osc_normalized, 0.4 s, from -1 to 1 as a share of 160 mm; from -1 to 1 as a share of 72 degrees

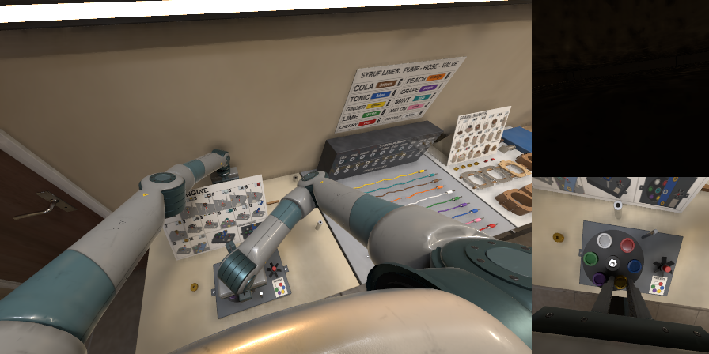R 240 11 106, 0 0 -100, -1 -100 0, 29. L 723 10 18, 0 0 -100, 0 -100 0, 29. Base. Camera 131 -22 811, 62 -18 -76, -28 -96 0

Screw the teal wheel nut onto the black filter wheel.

[-0.005, 0.001, -0.004, 0.000, 0.000, 0.000, 0.32, -0.001, -0.003, 0.057, 0.000, 0.000, 0.000, 0.68, 0.000, 0.000, 0.000]
